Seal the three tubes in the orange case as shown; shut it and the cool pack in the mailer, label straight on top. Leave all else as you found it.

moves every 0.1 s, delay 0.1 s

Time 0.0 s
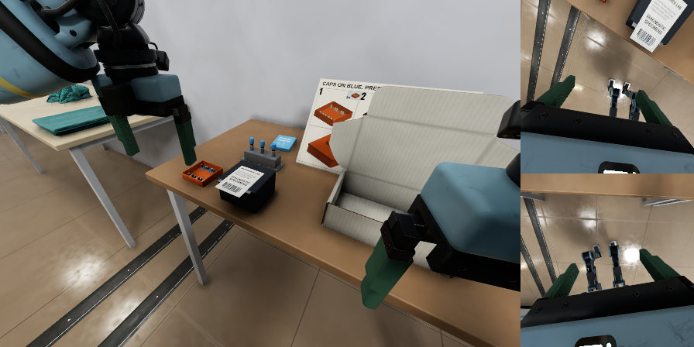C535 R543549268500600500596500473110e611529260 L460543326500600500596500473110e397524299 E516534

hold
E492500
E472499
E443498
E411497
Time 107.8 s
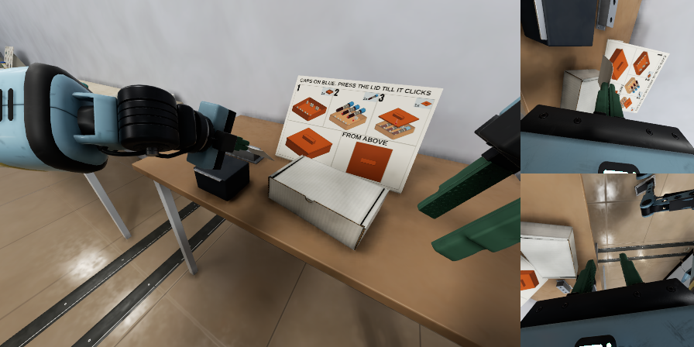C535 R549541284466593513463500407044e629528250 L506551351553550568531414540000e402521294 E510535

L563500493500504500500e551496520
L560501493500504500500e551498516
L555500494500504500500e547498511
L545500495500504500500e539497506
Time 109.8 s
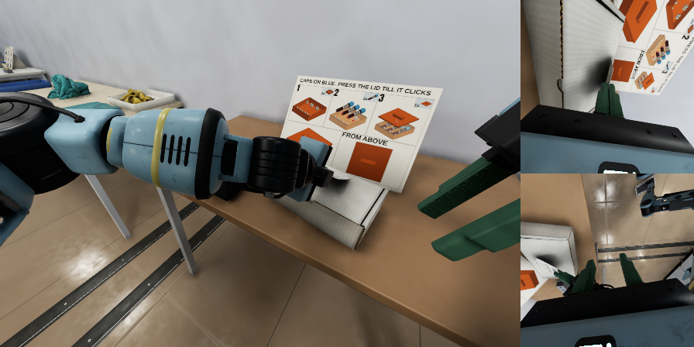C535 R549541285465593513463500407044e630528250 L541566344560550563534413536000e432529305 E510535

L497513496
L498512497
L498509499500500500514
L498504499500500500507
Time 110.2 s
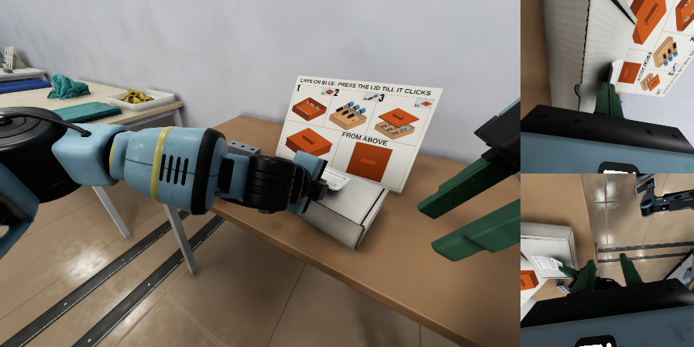C535 R549541284465593513463500407044e629528250 L540572342560550563534413536010e431532305 E510535

hold
L500497499500500500503
L499496499
L496494496
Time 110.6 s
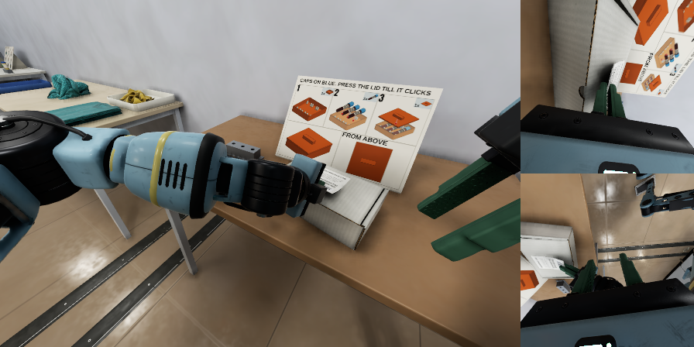C535 R549541284465593513463500407044e630528250 L539571342560550563534413536007e430532305 E510535

L492493492
L491492491
L492492491
L495495495
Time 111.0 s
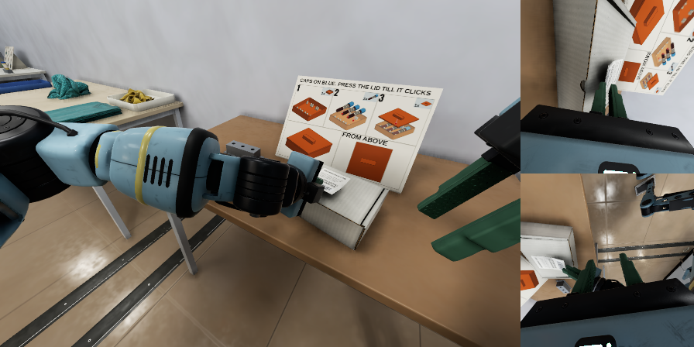C535 R549541284465593513463500407044e630528250 L536568338560550563534413536007e427530304 E510535

hold
L500500500
hold
hold
L506497505497500503503e509490499
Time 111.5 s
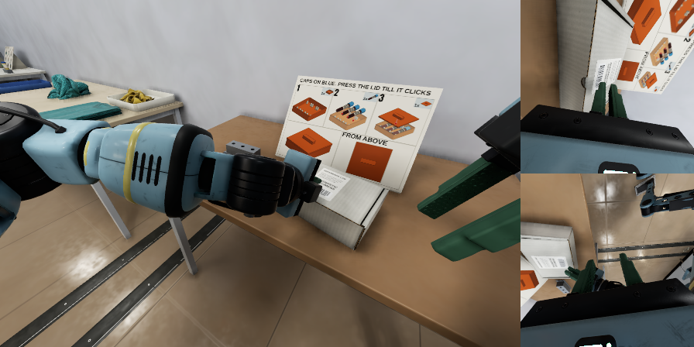C535 R549541284465593513463500407044e630528250 L535567338559550563534413536007e426529304 E510535

L512495512494500505493e517482498
L519497518493500506500
L522501523493500507500
L524504525493500507500
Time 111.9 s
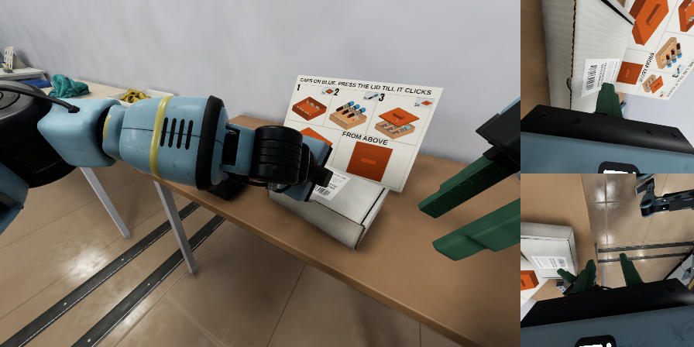C535 R549541284466593513463500407044e629527250 L543566345554561558542421545000e437523304 E510535

L525508526494500506500
L523510524495500505500
L519512520496500504500
L511513512497500502500
